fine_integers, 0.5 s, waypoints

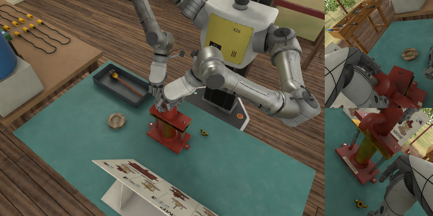R 533 -104 109, 0 0 -100, 93 36 0, 46, tips 12 9 133, 16 94 135, 7 47 80, -11 43 71. L 634 20 224, -7 -8 -99, -83 55 1, 43, tips 14 -21 134, 26 -80 136, 7 -80 136, -11 -47 60. Base. Camera 1078 298 878, -50 -36 -79, -59 81 1
53258,-10444,10948,-17828,-25860,-27,4577,1176,866,13347,1643,9383,13498,691,4743,8015,-1079,4347,7130,63403,1992,22411,14440,-26826,560,4287,1368,-2070,13397,2582,-7963,13575,706,-7991,13564,-1081,-4665,6050,0,0,0

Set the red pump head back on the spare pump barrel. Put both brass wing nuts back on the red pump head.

53224,-10439,10973,-17830,-25863,-31,4567,1218,839,13348,1645,9398,13498,692,4744,8025,-1078,4347,7140,63354,2028,21451,14440,-26814,554,2801,1168,-5672,12197,2354,-6085,13076,700,-6385,13062,-1079,-4614,6037,-9,-5,-2
